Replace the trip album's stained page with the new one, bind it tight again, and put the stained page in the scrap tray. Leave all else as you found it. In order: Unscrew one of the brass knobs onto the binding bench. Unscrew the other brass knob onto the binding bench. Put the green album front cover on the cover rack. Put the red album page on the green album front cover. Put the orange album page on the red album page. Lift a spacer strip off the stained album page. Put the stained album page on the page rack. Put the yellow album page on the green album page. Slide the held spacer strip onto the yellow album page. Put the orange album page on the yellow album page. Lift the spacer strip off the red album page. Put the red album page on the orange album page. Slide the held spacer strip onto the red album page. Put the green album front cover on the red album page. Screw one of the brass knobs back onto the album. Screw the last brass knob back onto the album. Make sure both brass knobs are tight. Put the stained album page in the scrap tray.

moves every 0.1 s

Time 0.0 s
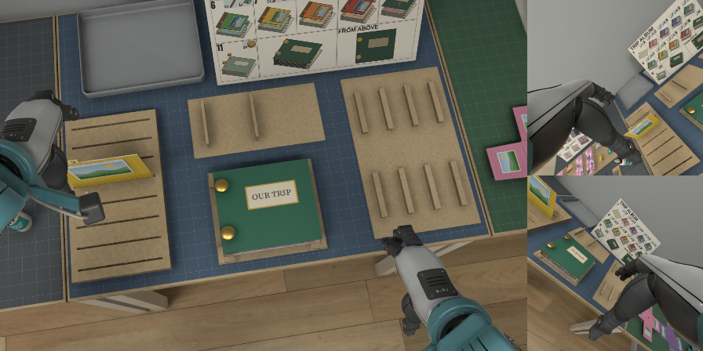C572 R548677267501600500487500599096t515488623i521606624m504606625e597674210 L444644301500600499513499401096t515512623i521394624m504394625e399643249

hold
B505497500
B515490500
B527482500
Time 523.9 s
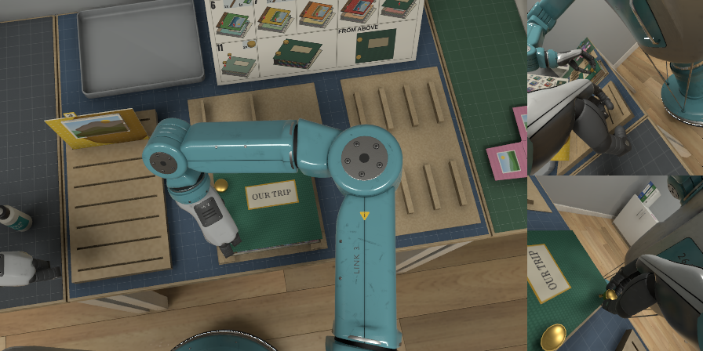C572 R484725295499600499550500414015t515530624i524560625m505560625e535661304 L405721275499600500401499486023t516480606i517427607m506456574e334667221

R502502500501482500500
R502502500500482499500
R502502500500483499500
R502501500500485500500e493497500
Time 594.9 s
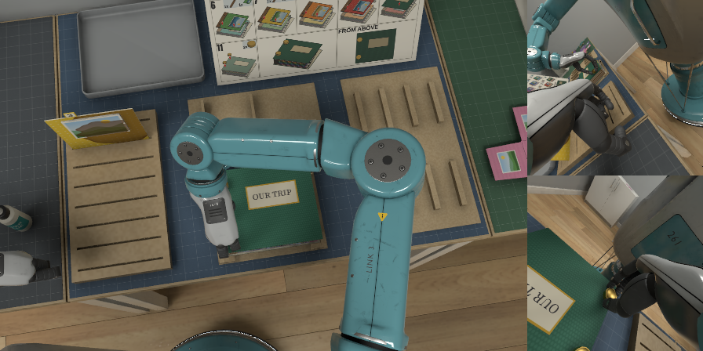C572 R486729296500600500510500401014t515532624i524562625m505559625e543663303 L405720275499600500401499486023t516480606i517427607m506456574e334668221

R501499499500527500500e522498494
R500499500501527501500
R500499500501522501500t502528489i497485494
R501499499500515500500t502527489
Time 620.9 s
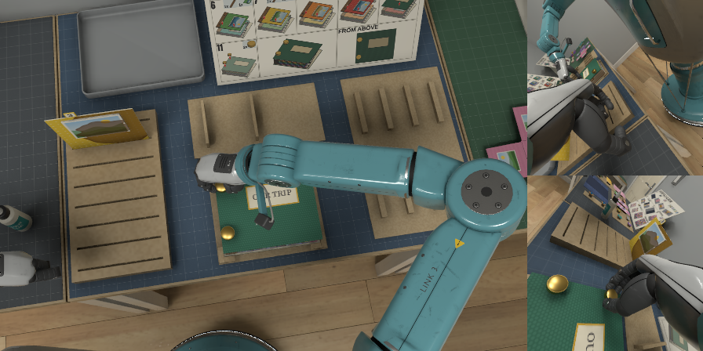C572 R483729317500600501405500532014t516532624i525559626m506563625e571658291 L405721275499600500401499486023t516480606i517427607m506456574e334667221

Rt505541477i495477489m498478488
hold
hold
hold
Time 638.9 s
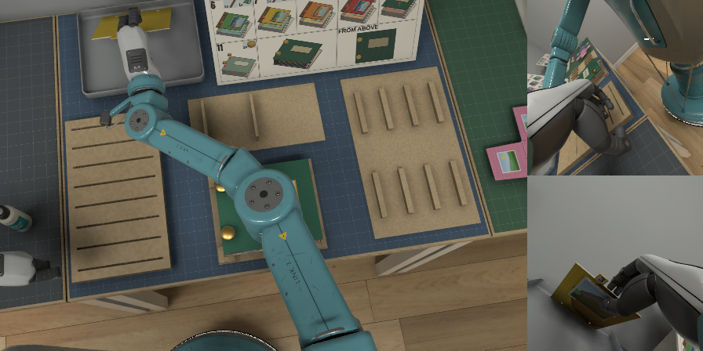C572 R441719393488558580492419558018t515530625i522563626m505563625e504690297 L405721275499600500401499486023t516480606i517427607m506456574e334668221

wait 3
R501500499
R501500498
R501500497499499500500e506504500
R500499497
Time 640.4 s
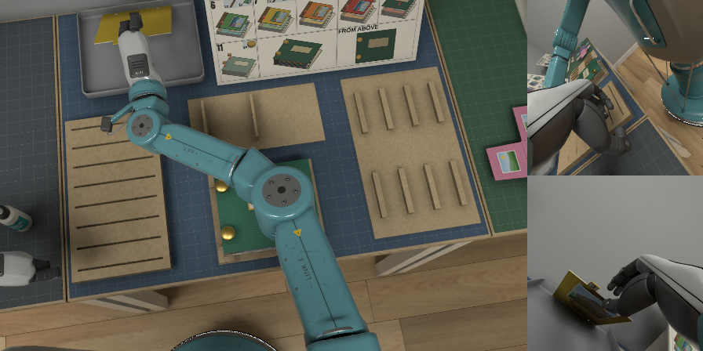C572 R442718389488559580491419559018t515530625i522563626m505563625e510691299 L405721275499600500401499486023t516480606i517427607m506456574e334667221

R500500499
hold
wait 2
R500501500499500499500
R500502499
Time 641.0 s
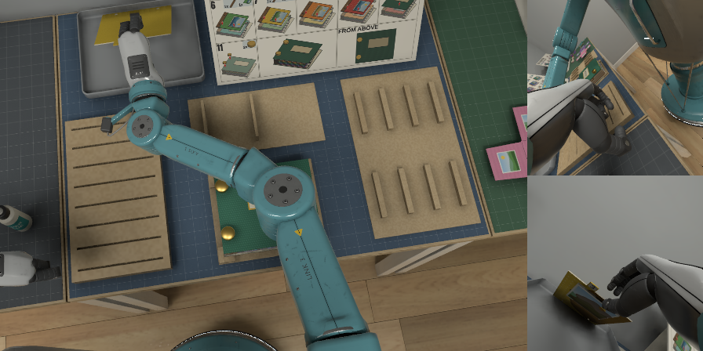C572 R442718389488560579491420559018t515530625i522563626m505563625e510691299 L405721275499600500401499486023t516480606i517427607m506456574e334667221

R500502498499500500500
R500504498498500500500
R500505498498500499500
R500505498498500499500
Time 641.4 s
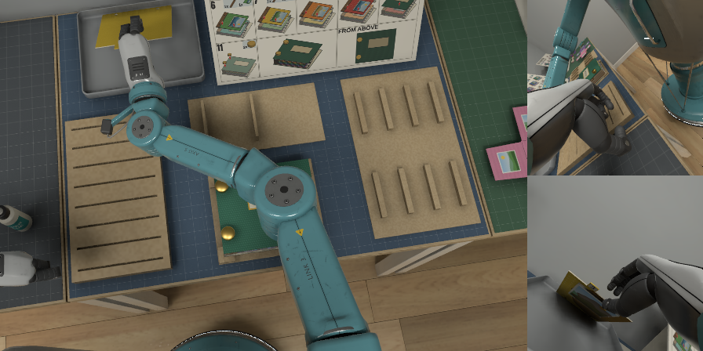C572 R442719388488562578490421561018t515530625i522563626m505563625e511692299 L405720275499600500401499486023t516480606i517427607m506456574e334667221

R500505498497500499500
R500505498
R501505498498500500500
R501506498497500500500
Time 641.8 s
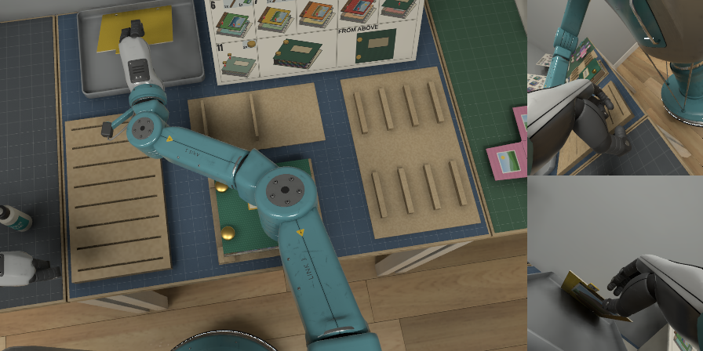C572 R442721387489564576490423563018t515530625i522563626m505563625e511692299 L405721275499600500401499486023t516480606i517427607m506456574e334667221

R501506498497500499500
R500506498497500499500
R501505498497500499500
R501505498497500500500
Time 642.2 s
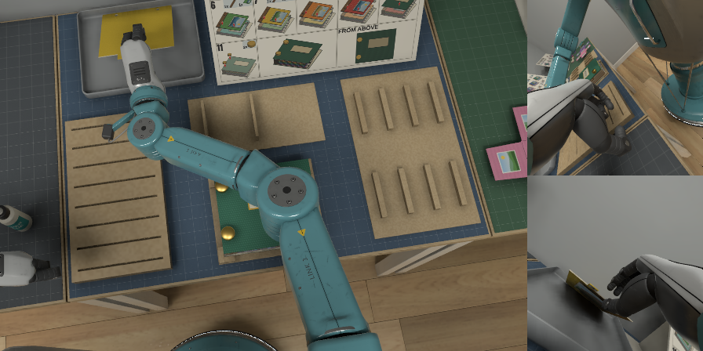C572 R442724386489568573489427567018t515530625i522563626m505563625e512692299 L405721275499600500401499486023t516480606i517427607m506456574e334667221

R500506499498500500500
R499506499498500500500
R500506498497500499500
R500506499497500499500
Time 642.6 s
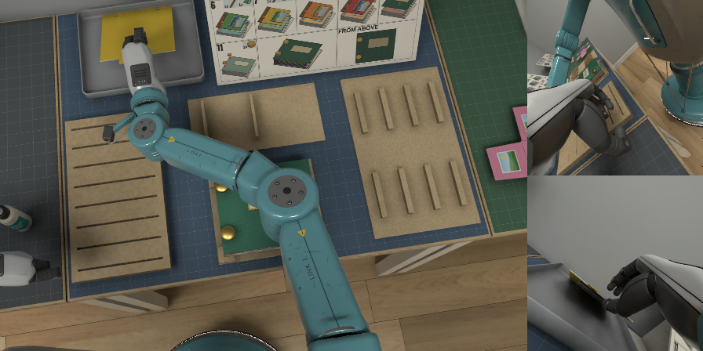C572 R442727385490571570489429570018t515530625i522563626m505563625e512693298 L405721275499600500401499486023t516480606i517427607m506456574e334667221

R500505499497500500500
R500505499
R501506499498500500500
R500506499498500499500
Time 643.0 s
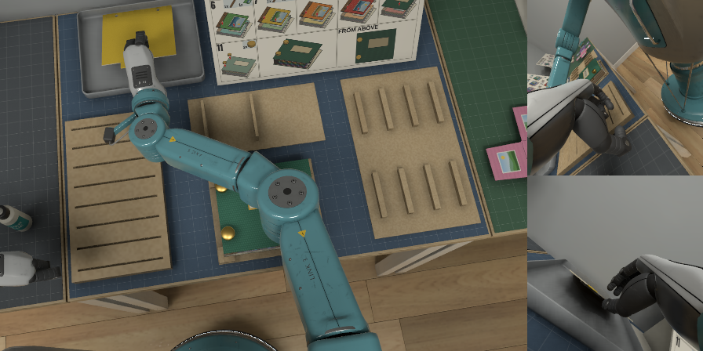C572 R442729385490573568489432572018t515530625i522563626m505563625e512694298 L405721275499600500401499486023t516480606i517427607m506456574e334667221

R500504498497500499500
R500503497
R501501496498500500500
R500500495t500501500
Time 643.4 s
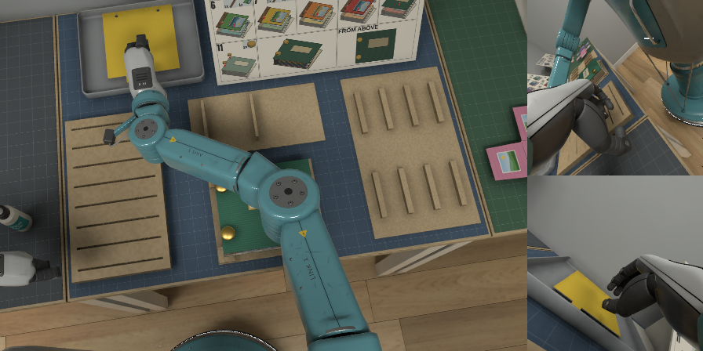C572 R442731383490575565488434574018t515530625i522563626m505563625e512694298 L405721275499600500401499486023t516480606i517427607m506456574e334667221

R500498496
R501497497
R501496498
R500497499
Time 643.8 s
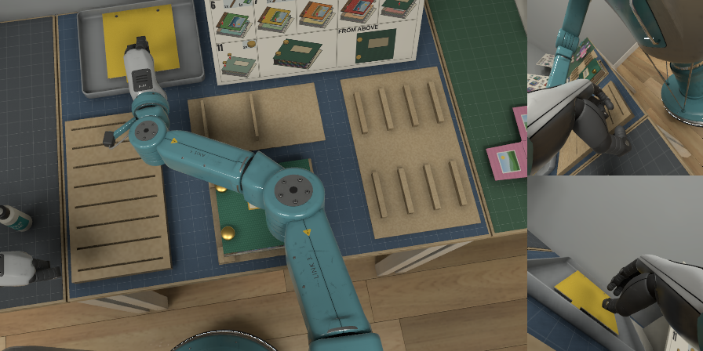C572 R443729382490576565488434575017t515531625i522563626m505563625e514694299 L405721275499600500401499486023t516480606i517427607m506456574e334667221

hold
hold
R501494499t500498500i499502500m500502500 Lt500502500i500497500
R501488498t500493500i499507500m500507500 Lt499508505i499492505
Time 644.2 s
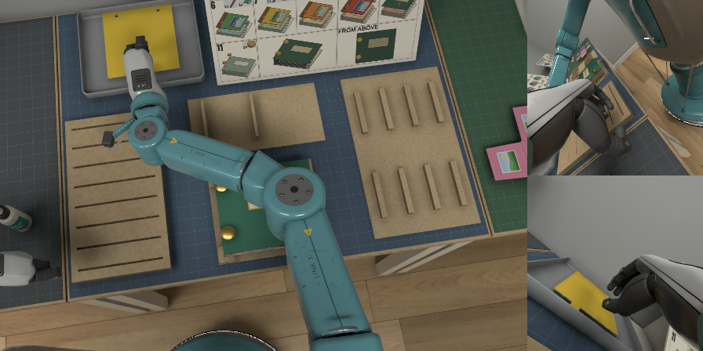C572 R443728382490576565488434575018t515531625i521563626m505563625e514693299 L405721275499600500401499486024t516480606i516426607m506456574e334667221

R501482496t500487500i500513500m500513500e507489506 Lt499512512i499486513
R501477494t500483500i500516500m500516500 Lt499514516i499487517
R504473490498498498500t500482500i500518500m500518500 Lt501517513i500485512
R507470485496495497500t500482500i500518500m500518500 Lt500518506i500488505
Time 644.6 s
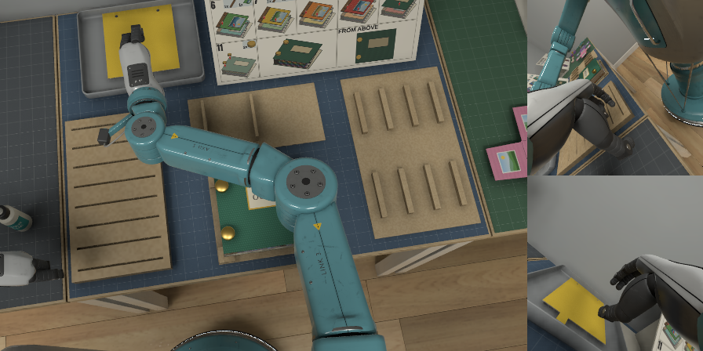C572 R443719379490576564487435575052t515514625i521581626m504581626e519688302 L405721275499600500401499486050t516497623i515408625m506456574e334667221

R514469481495493497500t500482499i500518499m500518499 Lt501515500i500486499
R520471478494492496500t500482499i500514500m500517500e538476506 Lt499509498
R525474476493491496500t500485498i500513498m500514500
R528478475493491495500
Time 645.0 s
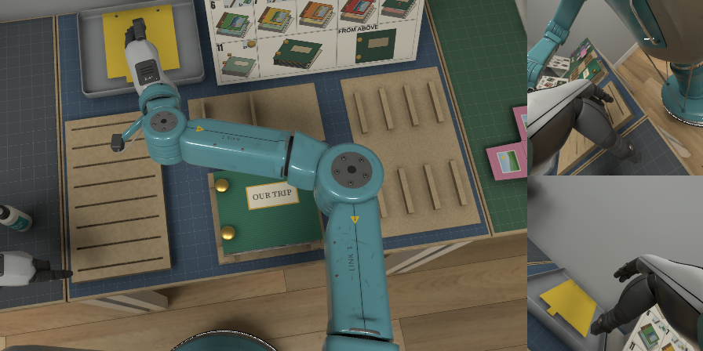C572 R451707369487582557475442578096t515491624i521601625m504603626e535679304 L405720275499600500401499486070t515512623i515396624m506456574e334667221

R531481474493492495500
R532484474493492495500
R533487474493491496500e543482490
R535491475493491496500
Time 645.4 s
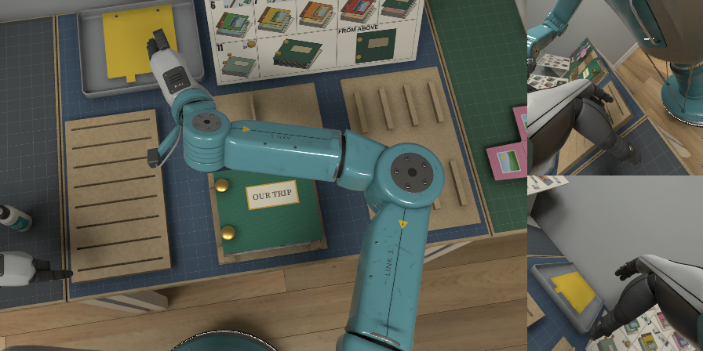C572 R464700358487587547461451578096t515488623i521605624m504606626e553672301 L405721275499600500401499486071t515512623i515396624m506456574e334668221

R537494476493492496500
R537494477493492496500
R537494479493492496500
R536494480493492496500e536487476
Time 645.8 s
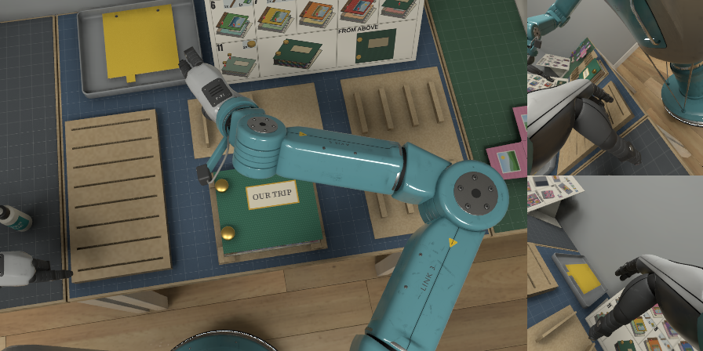C572 R480697347487592537449461577096t515488623i521605624m504606626e570667293 L405720275499600500401499486071t515512623i515396624m506456574e334668221

R537495480494493496500
R537496480494493496500
R538497480494493496500
R539497481494493496500
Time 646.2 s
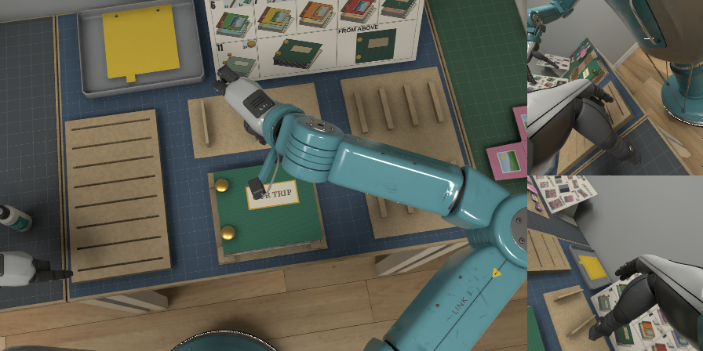C572 R496695338489595529439471574096t515488623i521605624m504606626e584664281 L405721275499600500401499486071t515512623i515396624m506456574e334667221

R539498480494493496500
R539499480493492497500
R539499480493493497500
R539500480494493496500
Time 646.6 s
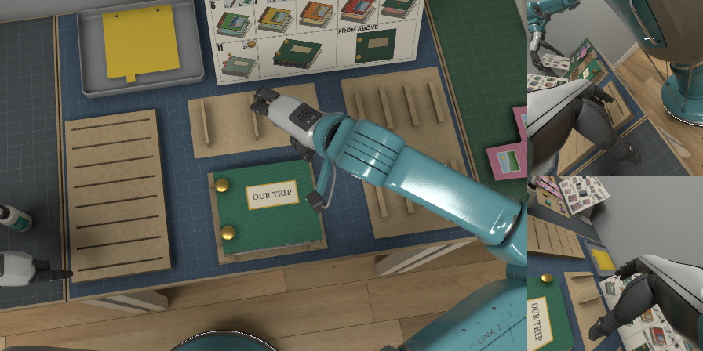C572 R512695329491598519431480569096t515488623i521605624m504606626e595664266 L405721275499600500401499486071t515512623i515396624m506456574e334667221

R539500479494493496500
R539500480494493496500
R538501481494493496500
R537501481494493496500
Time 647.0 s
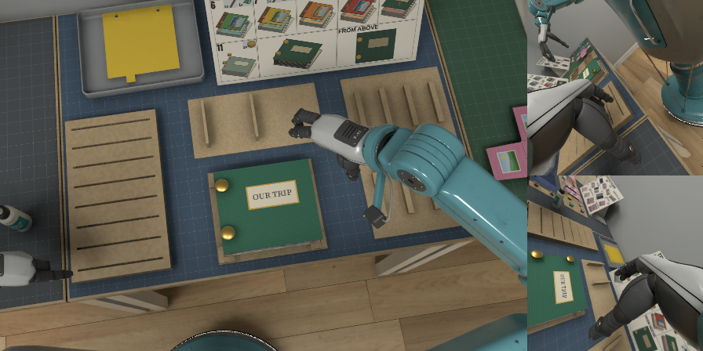C572 R529695320494599511423489562096t515488623i521605624m504606626e601666253 L405720275499600500401499486071t515512623i515396624m506456574e334667221

R536501481494494496500
R534500482495494497500
R529501485496495497500
R524502488496496497500
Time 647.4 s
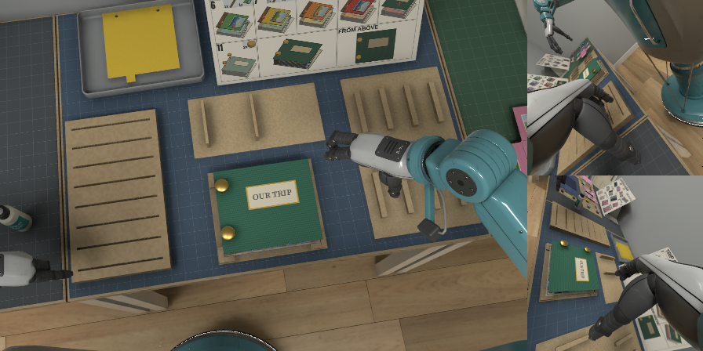C572 R543695312498600504417496556096t515488623i521605624m504606626e603667242 L405720275499600500401499486071t515512623i515396624m506456574e334667221

R518502491497497498500
R513502494498498499500
hold
R502501499
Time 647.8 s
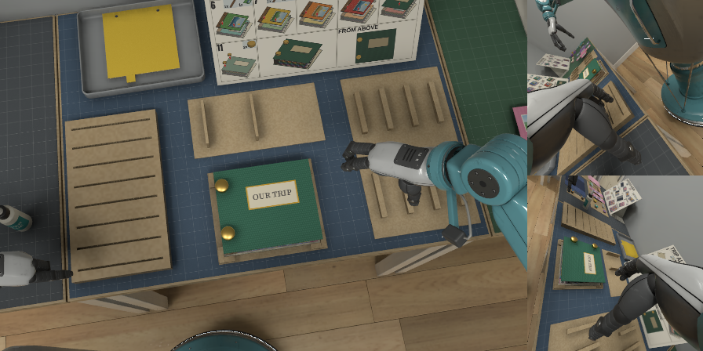C572 R549696309500600501415499553096t515488623i521605624m504606626e604667239 L405720275499600500401499486071t515512623i515396624m506456574e334667221

R500500500
hold
hold
hold
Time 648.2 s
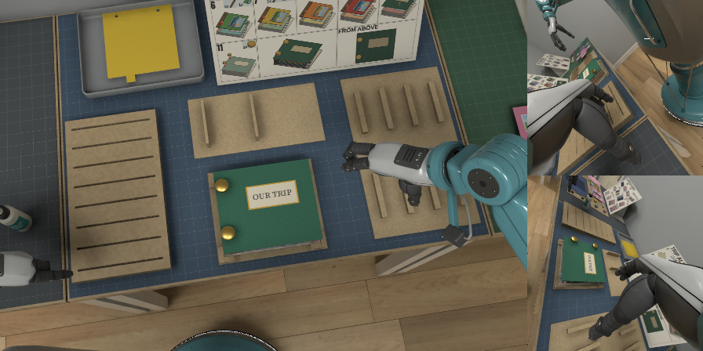C572 R549696309500600501415499553096t515488623i521605624m504606626e604667239 L405720275499600500401499486071t515512623i515396624m506456574e334667221

hold
hold
hold
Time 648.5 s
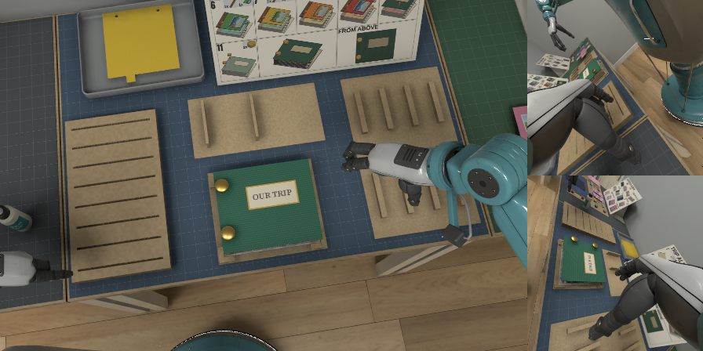C572 R549696309500600501415499553096t515488623i521605624m504606626e604667239 L405721275499600500401499486071t515512623i515396624m506456574e334667221

hold
hold
hold
hold
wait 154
done
